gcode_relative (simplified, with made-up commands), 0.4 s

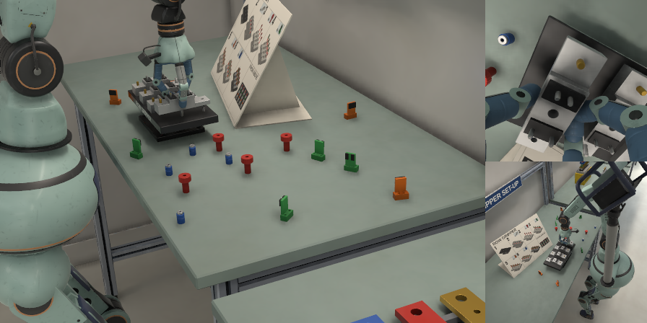R 296 20 103, -1 -4 -100, 5 100 -4, 22, tips 0 -33 146, 7 10 141, -3 10 141. Base. Camera -180 -1578 724, 33 84 -43, 92 -39 -6

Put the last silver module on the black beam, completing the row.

G91 G1 X0.4 Y-0.3 Z-9.2 A0.0 B0.0 C0.0 S6.9
